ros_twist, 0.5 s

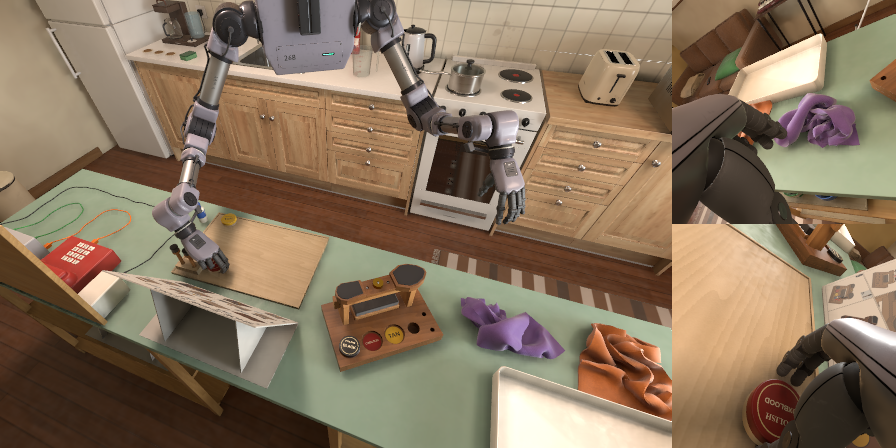R 436 -413 30, 0 0 -100, 71 70 0, 66, tips 15 6 125, 24 87 126, 5 87 125, -11 40 66, -27 38 60. L 592 425 256, 0 0 -100, -100 0 0, 96, tips 15 12 123, 26 -105 124, 5 -106 125, -16 -106 122, -40 -102 103. Base. Camera 1162 -147 892, -68 14 -72, 21 98 -1

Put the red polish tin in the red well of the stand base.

right_twist: {linear: {x: 0.000, y: 0.000, z: 0.000}, angular: {x: 0.00, y: 0.00, z: 0.00}}
right_gripper: {position: 0.049}
right_thumb: {thumb_x: -0.001, thumb_y: 0.012, thumb_z: 0.000}
right_index: {index_x: -0.001, index_y: -0.015, index_z: 0.000}
right_middle: {middle_x: 0.000, middle_y: -0.015, middle_z: 0.000}
right_ring: {ring_x: 0.000, ring_y: 0.000, ring_z: 0.000}
right_little: {little_x: 0.000, little_y: 0.000, little_z: 0.000}
left_twist: {linear: {x: 0.000, y: 0.000, z: 0.000}, angular: {x: 0.00, y: 0.00, z: 0.00}}
left_gripper: {position: 0.096}
left_thumb: {thumb_x: 0.000, thumb_y: 0.000, thumb_z: 0.000}
left_index: {index_x: 0.000, index_y: 0.000, index_z: 0.000}
left_middle: {middle_x: 0.000, middle_y: 0.000, middle_z: 0.000}
left_ring: {ring_x: 0.000, ring_y: 0.000, ring_z: 0.000}
left_little: {little_x: 0.000, little_y: 0.000, little_z: 0.000}
cmd_vel: {linear: {x: 0.000, y: 0.000}, angular: {z: 0.000}}
